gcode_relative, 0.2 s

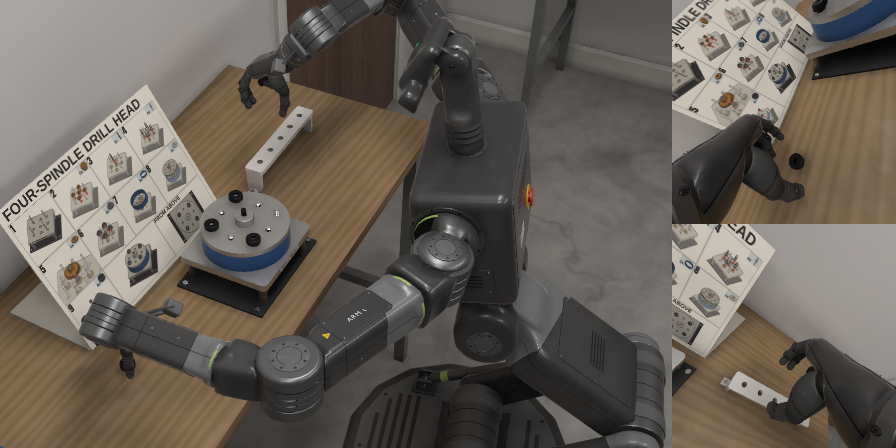R 472 -198 182, 0 1 -100, 97 -25 0, 59, tips 15 10 124, 24 84 125, 6 84 125, -10 40 66, -22 39 60. L 570 359 46, 0 0 -100, -54 84 0, 51, tips 15 -2 125, 15 -91 125, 6 -44 74, -10 -40 66, -21 -39 60. Camera -45 1357 1391, 17 -71 -68, -97 -23 0

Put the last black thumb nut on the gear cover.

T1 G91 G1 X0.0 Y0.0 Z0.0 A0.0 B0.0 C0.0 S59.2
T2 G91 G1 X0.0 Y0.0 Z-4.5 A-0.1 B-0.2 C0.0 S36.2
T2 M100 (thumb) 0.0 -6.6 0.0
T2 M100 (index) 0.0 6.9 -0.1
